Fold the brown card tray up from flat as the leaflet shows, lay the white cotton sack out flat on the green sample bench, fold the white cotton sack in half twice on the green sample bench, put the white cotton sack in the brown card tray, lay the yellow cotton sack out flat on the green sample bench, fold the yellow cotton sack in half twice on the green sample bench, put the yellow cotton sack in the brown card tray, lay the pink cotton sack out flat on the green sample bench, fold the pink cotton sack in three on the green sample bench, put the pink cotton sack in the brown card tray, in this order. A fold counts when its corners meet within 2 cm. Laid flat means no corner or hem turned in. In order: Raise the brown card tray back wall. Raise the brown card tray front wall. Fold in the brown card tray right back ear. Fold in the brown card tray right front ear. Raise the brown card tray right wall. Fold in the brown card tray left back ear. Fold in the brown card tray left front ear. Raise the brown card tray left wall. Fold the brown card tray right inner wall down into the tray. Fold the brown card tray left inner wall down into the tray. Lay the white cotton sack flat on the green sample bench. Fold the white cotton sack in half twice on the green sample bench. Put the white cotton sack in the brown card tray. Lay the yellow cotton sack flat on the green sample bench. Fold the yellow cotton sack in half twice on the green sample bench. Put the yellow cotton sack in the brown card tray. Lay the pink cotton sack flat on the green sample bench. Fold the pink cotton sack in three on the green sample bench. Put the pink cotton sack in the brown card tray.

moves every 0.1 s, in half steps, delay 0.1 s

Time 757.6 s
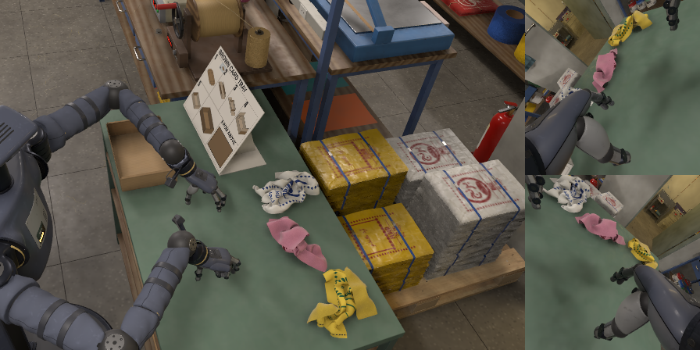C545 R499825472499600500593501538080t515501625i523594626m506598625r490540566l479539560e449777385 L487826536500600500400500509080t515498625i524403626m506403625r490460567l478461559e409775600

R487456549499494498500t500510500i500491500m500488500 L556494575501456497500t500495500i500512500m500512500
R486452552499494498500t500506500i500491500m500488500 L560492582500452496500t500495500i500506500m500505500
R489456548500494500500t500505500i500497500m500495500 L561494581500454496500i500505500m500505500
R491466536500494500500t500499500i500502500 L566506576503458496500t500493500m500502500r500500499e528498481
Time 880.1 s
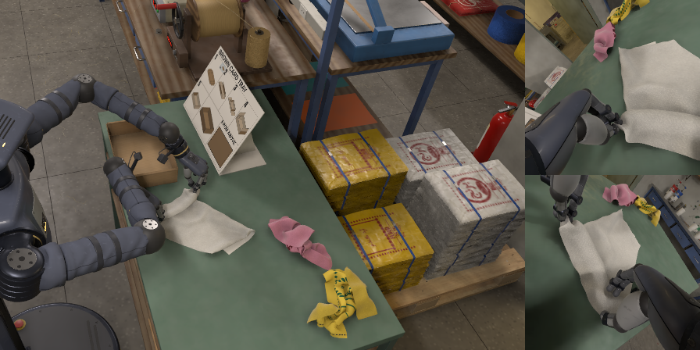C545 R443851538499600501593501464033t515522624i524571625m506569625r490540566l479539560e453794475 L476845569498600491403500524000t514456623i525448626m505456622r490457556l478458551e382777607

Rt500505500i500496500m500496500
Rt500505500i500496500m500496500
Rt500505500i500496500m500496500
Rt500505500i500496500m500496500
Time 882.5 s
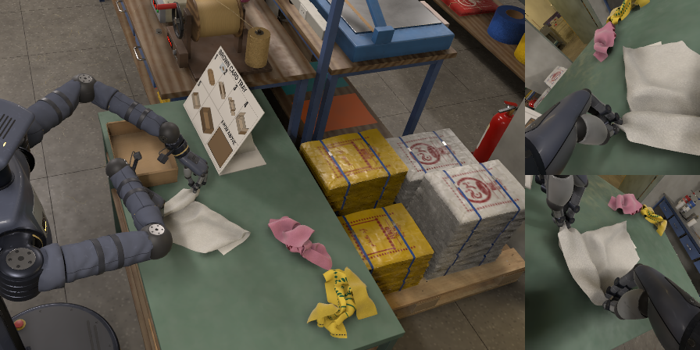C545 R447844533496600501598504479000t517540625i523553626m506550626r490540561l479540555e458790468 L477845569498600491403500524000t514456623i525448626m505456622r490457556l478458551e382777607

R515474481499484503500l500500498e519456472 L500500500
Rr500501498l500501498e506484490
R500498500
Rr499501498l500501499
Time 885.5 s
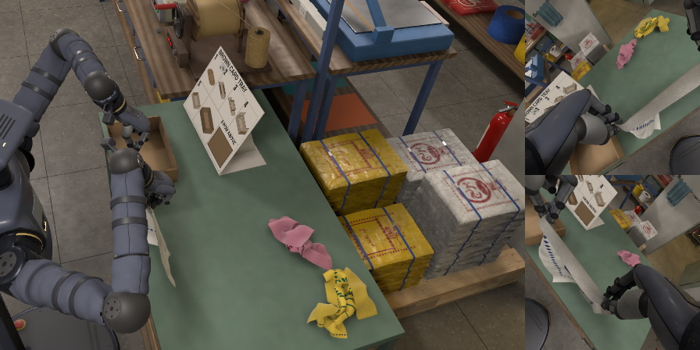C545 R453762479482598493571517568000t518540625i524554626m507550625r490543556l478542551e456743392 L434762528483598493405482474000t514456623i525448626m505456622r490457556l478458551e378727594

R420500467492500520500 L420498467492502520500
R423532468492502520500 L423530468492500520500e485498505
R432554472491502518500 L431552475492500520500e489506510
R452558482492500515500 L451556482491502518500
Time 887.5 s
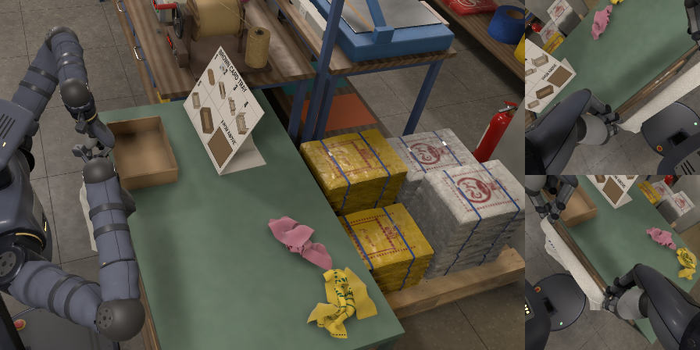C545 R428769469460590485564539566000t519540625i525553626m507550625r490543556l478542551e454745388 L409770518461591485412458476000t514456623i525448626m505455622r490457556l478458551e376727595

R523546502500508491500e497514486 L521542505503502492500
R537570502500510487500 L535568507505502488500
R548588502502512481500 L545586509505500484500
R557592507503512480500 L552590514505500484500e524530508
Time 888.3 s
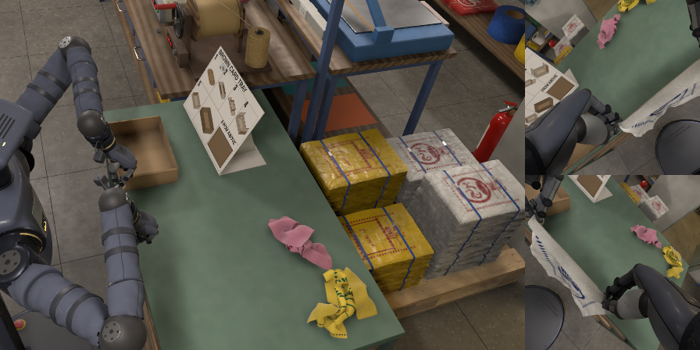C545 R446796473476597491576524560000t519540625i525553626m507550625r490543556l478542551e456757384 L426796523477597491406475475000t514456623i525448626m505455622r490457556l478458551e384736597

R580570529505500484500 L578570534506500486500
R581566531504500487500 L578566534504500487500
R583562530505502488500e512528514 L581562535503502489500
R585560531503502489500 L584560538503502489500
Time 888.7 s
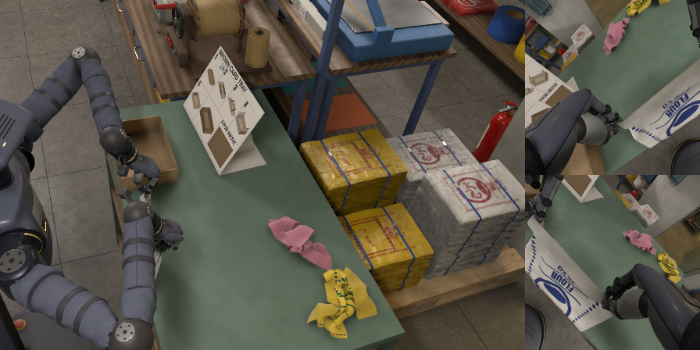C545 R463810479486599494578515560000t519540625i525553626m507550625r490543556l478542551e459765387 L443810530486599495405485474000t514456623i525448626m505455622r490457556l478458551e390746598

R588560532503500489500 L586560537504500491500e525536496
R589560533503500489500 L587560539504500491500e527534491
R588560532503500489500 L587558539504500491500e527536491
R588558532504500491500 L585558540504500491500e527540491
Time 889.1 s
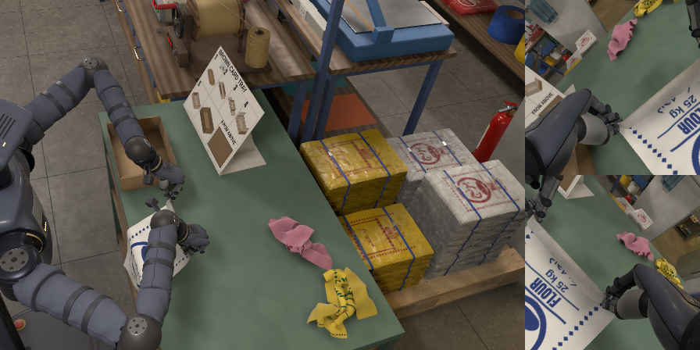C545 R482823487492600497579508560000t519540625i525553626m507550625r490543556l478542551e462771392 L462822537492600497404492474000t514456623i525448626m505455622r490457556l478458551e396753596

R586558532504502491500 L585558540504500491500e528540488
R588556532503502492500 L587558539503500492500e531540482
R591554532501500493500 L590554540
R594548535 L591548541503500496500
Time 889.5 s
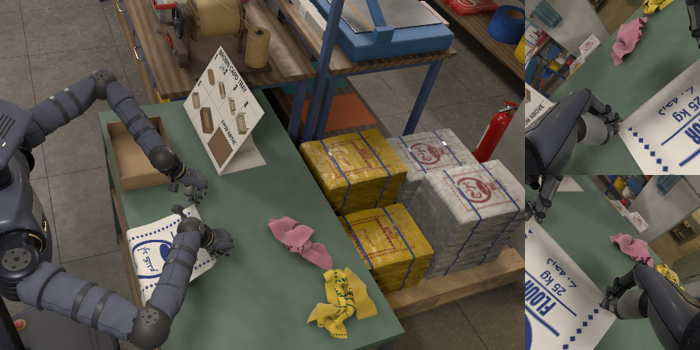C545 R501834494497600499580503560000t519540625i525553626m507550625r490543556l478542551e465777400 L481834544498600499404498473000t514456623i525448626m505455622r490457556l478458551e403761593

R594544535 L594544544
R596540534e512520572 L594542544e539542458
R593540533e509522579 L592540543e542540450
R580538529e504524574 L580538538e537542450
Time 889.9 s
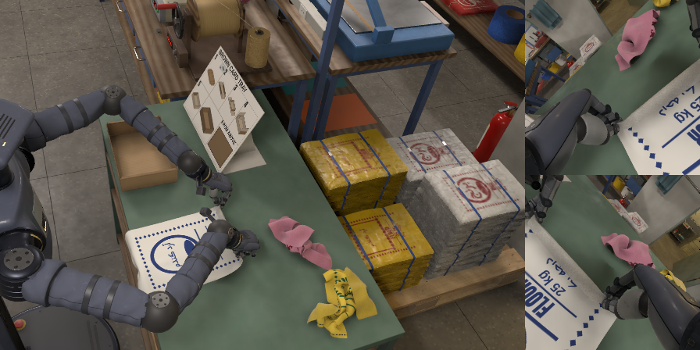C545 R521843502498600500579502561000t519540625i525553626m507550625r490543556l478542551e469782415 L501843552499600500404499473000t514456623i525448626m505455622r490457556l478458551e411770585

R563536522e500524565 L563534531e531542455
R542526512e499518546 L539526523e519530468
R521518505 L519516515
R507512501 L507512510
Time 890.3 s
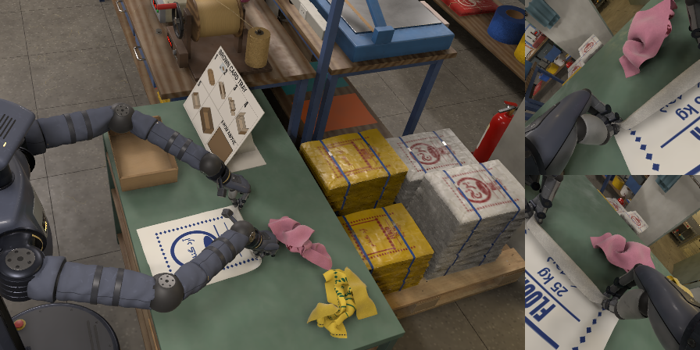C545 R535849507498600500579501561000t519540625i525553626m507550626r490543556l478542551e469786429 L515849557499600499404499473000t514456623i525448626m505456622r490457556l478458551e418778575

R504508498
hold
hold
hold
R500500500500500500500 L500500500500500500500
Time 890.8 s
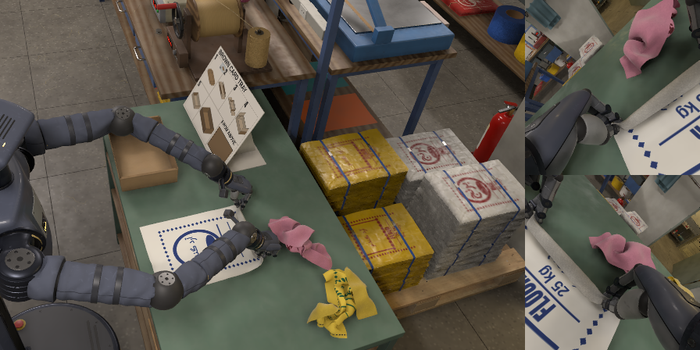C545 R536850508499600500580501560000t519540625i525553626m507550626r490543556l478542551e469787430 L516850558500600500404500473000t514456623i525448626m505456622r490457556l478458551e419779573

hold
hold
hold
hold
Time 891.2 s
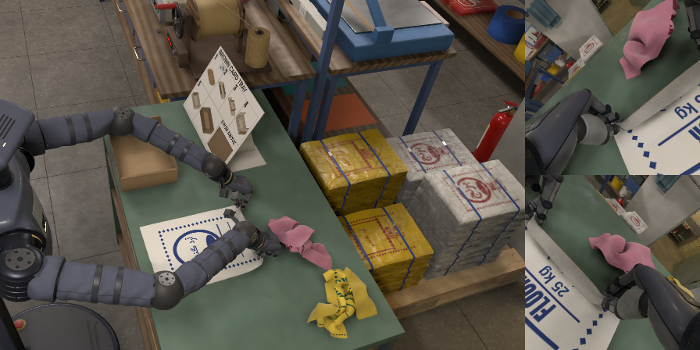C545 R536850508499600500580501560000t519540625i525553626m507550626r490543556l478542551e469787430 L517850557500600499404500473000t514456623i525448626m505456622r490457556l478458551e419779573

hold
R500500500 L500500500
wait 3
Rt499526489i496487495
R499504498t498517493i498494498m499496497r500500501l500500501 L498502505t503488495i497508497m501499500r500501501l501501501
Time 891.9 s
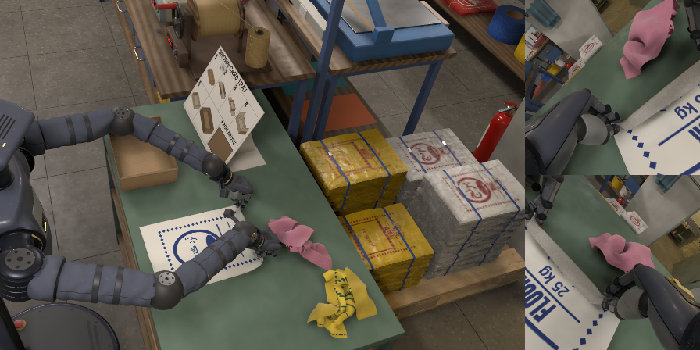C545 R536850508499600500580501560000t519540625i525553626m507550626r490543556l478542551e469787430 L517850557500600500404500473000t514456623i525448626m505456622r490457556l478458551e419779573

R501506497t497493499i500512500m500515500r500499504l500500503 L498506510t501511501i500489501m501481504r499501504l501502504
R501506497499500498500t497473499i500522500m500529500r500498508l500499505 L498506510t501531502i499474500m501463504r500501506l500501505
Rt496467499i500525499m499532500r500498507l501498507 Lt499537502i500473499m501468503r500502508l500502507
Rt498471499i501523499 L498500501t500526500i497477497m501473499
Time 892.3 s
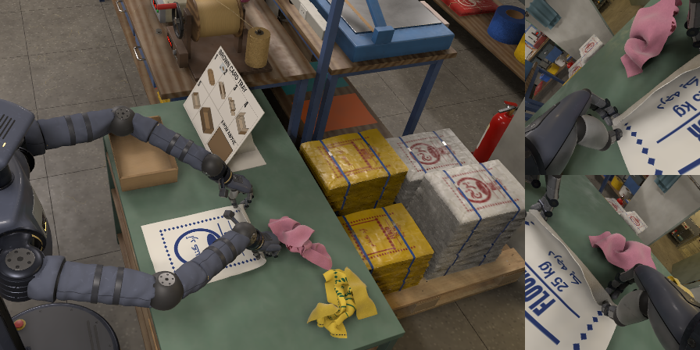C545 R536851507500600500580500560028t516527625i525568626m507570626r490541562l478541555e469787430 L516850559500600500404500473028t515473625i525429627m506432626r490458561l478460555e418779574

R500500500t498481498i499516498r500500502l501499503 Lt500511499i497484496m501482498
Rt499493499i499505499m500502500r500500502 Li496490496m501486498r500500502
Rt500502500i499499500 Lr500500501
Rt500505501 Li498500500m501496500
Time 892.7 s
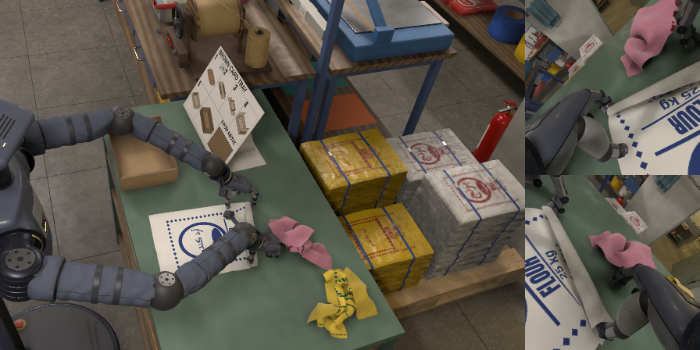C545 R536851507500600500580500560067t515504623i524586625m506585625r490540566l479539559e469787430 L516850559500600500404500473067t515491625i523407623m506410624r490460566l479461559e418779574

Li499504501m501499501
Li499506502m501500501
R500498500 L500498500i499507502m501502501
R502498499 L501498502i499508501m501502501
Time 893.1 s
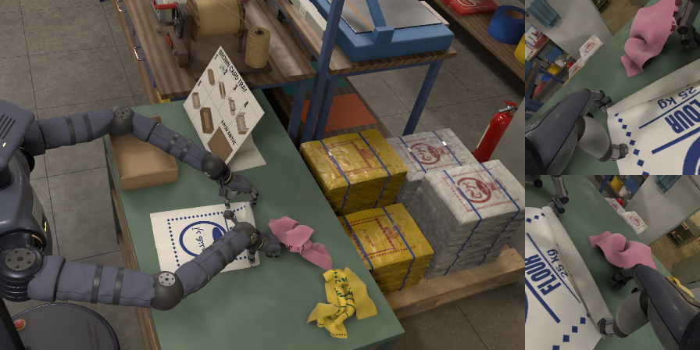C545 R536851507500600500580500560061t515509624i524584625m506585625r490540566l479539559e469787430 L516850559500600500404500473067t515491625i523409624m506411624r490460566l479461559e418779574

R502496499 L501498502i499507501m501502501
L501498502i500506501m501501501
R500496500 L501496502i500505501m501500501
R496492497502500495500 L496490500504500494500m501500501
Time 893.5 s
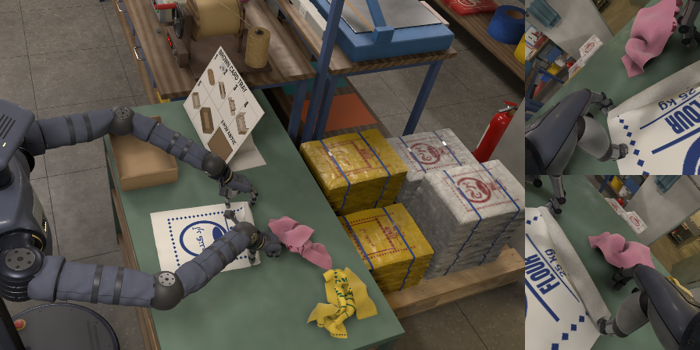C545 R537850507500600500580500560061t515509624i524584625m506585625r490540566l479539559e469787430 L516850559500600500404499473061t515491625i523415625m506415625r490460566l479461559e418779574

R493484495504500487500 L489484497506500486500i499504500
R487480493507500483500 L487480496507500483500m501499500
R486482494507500483500 L486482494505500484500
R489490497503500489500 L491488496503502489500i500501500
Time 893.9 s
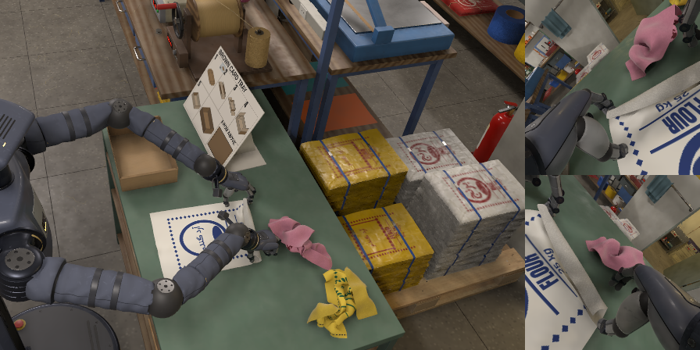C545 R535847506510599503579490560061t515509624i524584625m506585625r490540566l479539559e469786424 L515846559510599504404510473059t515491625i523418626m507415626r490460566l479461559e416776578

Li500500499
Li500499500
Lm500500499
Li499499500
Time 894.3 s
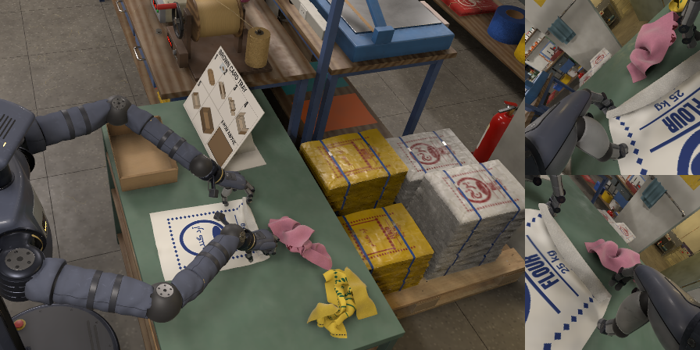C545 R535846506513599504579487560061t515509624i524584625m506585625r490540566l479539559e469785421 L514846558513599505404514474060t515491625i524417625m507415626r490460566l479461559e414775581

Li499499500
hold
L499500498
hold
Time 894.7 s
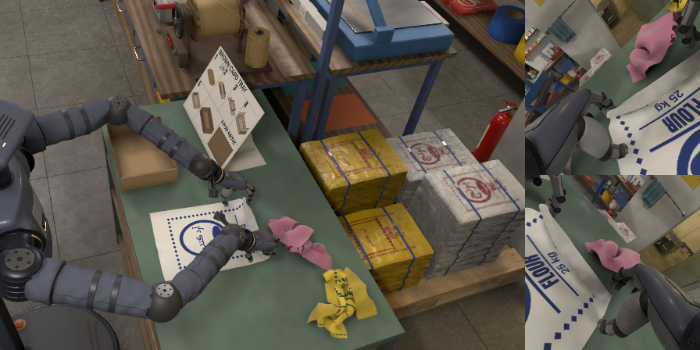C545 R534846506513599504579487560061t515509624i524584625m506585625r490540566l479539559e469785421 L514846558513599505404513474060t515491625i523416625m507415625r490460566l479461559e414775580

L499498498m499500500
hold
hold
Li501500500
R500500500502502499500 Lm501500501
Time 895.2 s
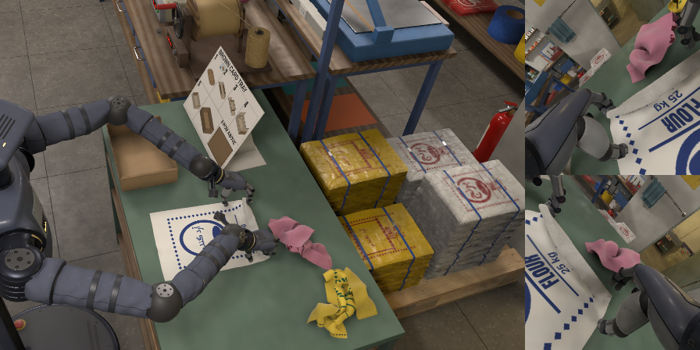C545 R534846506513599504579487560061t515509624i524584625m506585625r490540566l479539559e469785421 L514845558513599505404513474061t515491625i523416625m506415625r490460566l479461559e414775580

R498500501505506497500 L498502501
R496500505510512493500 L498504501501500497500
R493500508517520489500 L498508501500500496500
R491500509520526487500e495524491 L498510501499500494500
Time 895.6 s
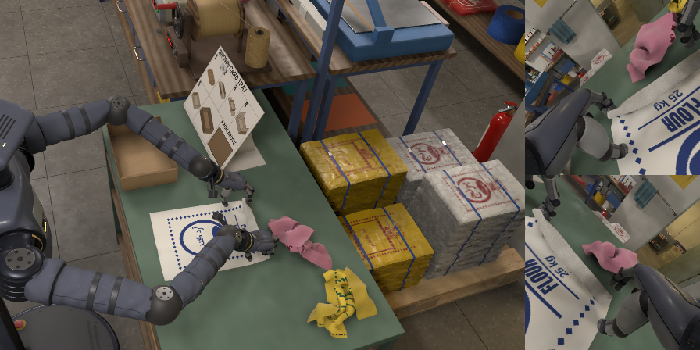C545 R534846507517598509582481554061t515509624i524584625m506585625r490540566l479539559e469787420 L514846558514599505404515474061t515491625i524416625m506415626r490460566l479461559e414775581

R492500511520526486500e494524492 L498510501499500494500i499500500
R497502511516522487500e494528501 L500508500500500496500m500500499e500502500
R502508508510514493500 L500510500501500497500e503500496
R506512508505506497500 L500510500
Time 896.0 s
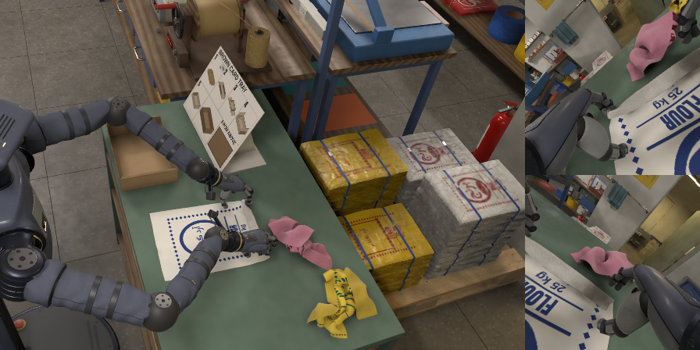C545 R533846510528594518588468536061t515509624i524584625m506585625r490540566l479539559e468792419 L514848558517598505405518474060t515491625i523416625m506416625r490460566l479461559e413776582

R509512504 L497512499
R506510504 L500510500
R505506502 L500510500
hold
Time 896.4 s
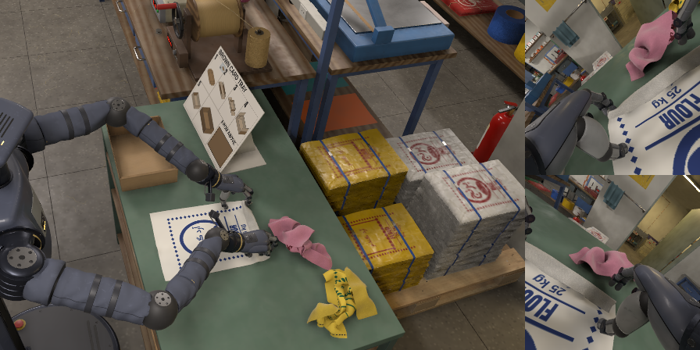C545 R535848511529594519588466534060t515509624i524584625m506585625r490540566l479539559e467794421 L514849558518598505405519474060t515490625i523416625m506416625r490460566l479461559e414777581

Rt501500500
hold
Lt501501500m500500501
R503506501 L502508504t501510500i500491500m500491501
R508506503t500499501 L506508504t501521499i500480499m500480500
R514506506 L513508504t501529495i500475496m500472498
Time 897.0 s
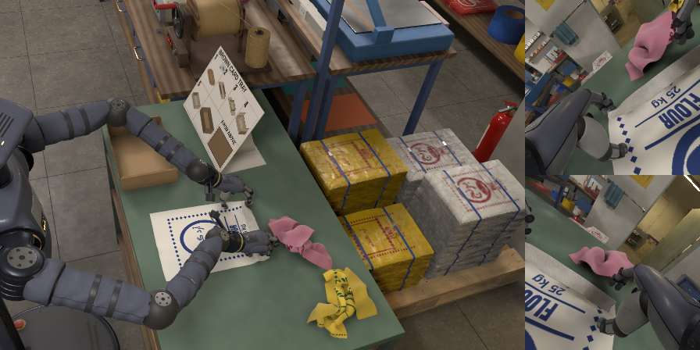C545 R535848511529594519588466534060t515510624i524584625m506585625r490540566l479539559e467794421 L514849558518598505405518474062t515491625i523414626m506414626r490460566l479461559e414777581

R520506508 L518508504t501526493i500481495m500476497
R524506508 L521508505t502517493i500495499m500492499
R527506509 L518504504i500503502m500504501
R528506511 L513502503t501501499m500508502
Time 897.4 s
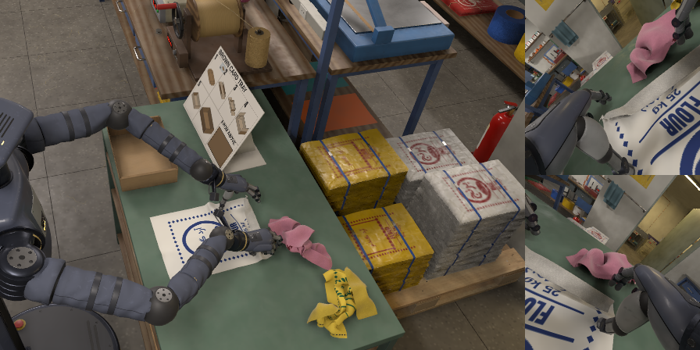C545 R539848512528594519588467534060t516510625i524584625m506585625r490540566l479539559e467794424 L517849559517598505405518474096t516521619i524388622m506385624r490460566l479461559e415778578

R531506511 L507500501t501496502i500504502
R533506512t499499499 Lt500492503
R533506512 Lt501491504m500501500
R533506512 Lt500491504
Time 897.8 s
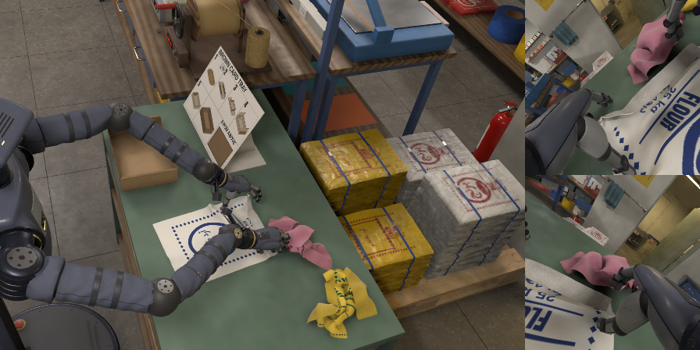C545 R545848515528594518588467534060t516510625i524584625m506585625r490540566l479539559e468793430 L519849559518598505405518474096t517521619i524395624m506393626r490460566l479461559e416778577

R533504512 Lt500492504
R532502510t499499500 Lt500493503
R527502509 Lt501494502
R519502506
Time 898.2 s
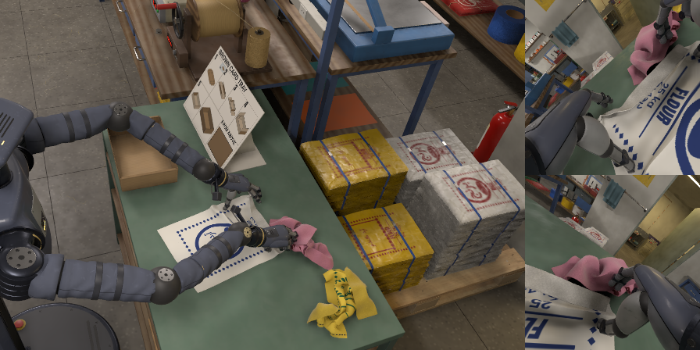C545 R551848517528594518588467534061t515509624i524584625m506584625r490540566l479539559e467793438 L519849559518598505405518474096t517513623i524394624m506394626r490460566l479461559e416778577

hold
Lt500499500
hold
Rt498501501 Lt499500500
